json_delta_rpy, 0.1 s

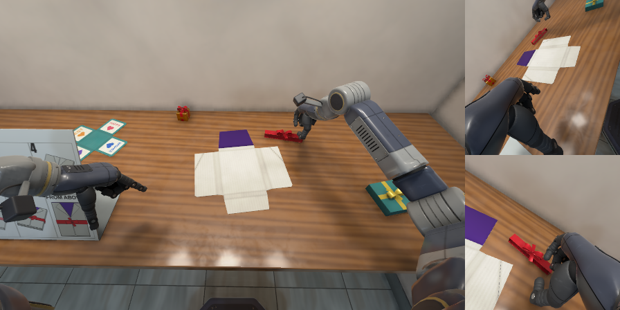R 647 -222 92, -2 17 -98, 100 3 -1, 20, tips 17 22 107, 17 70 107, 6 44 74, -10 41 66, -21 39 60. L 331 251 154, -11 -13 -99, -77 64 0, 72, tips 15 12 123, 15 -106 124, 6 -43 75, -10 -40 66, -21 -39 60. Base. Head 0 48. Camera 112 0 565, 67 0 -75, 0 -100 0

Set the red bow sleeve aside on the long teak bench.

{"right": {"position": {"x": 15.1, "y": 1.4, "z": -10.1}, "rotation": {"roll": -0.1, "pitch": 0.0, "yaw": -2.5}, "grip": 0.12, "thumb": {"thumb_x": 0.0, "thumb_y": 5.9, "thumb_z": -1.7}, "index": {"index_x": 0.7, "index_y": -5.3, "index_z": -2.4}, "middle": {"middle_x": 0.0, "middle_y": 0.0, "middle_z": -1.9}, "ring": {"ring_x": 0.0, "ring_y": -0.1, "ring_z": -3.2}, "little": {"little_x": -0.4, "little_y": 0.0, "little_z": -2.2}}, "left": {"position": {"x": -0.1, "y": 0.4, "z": -0.1}}}
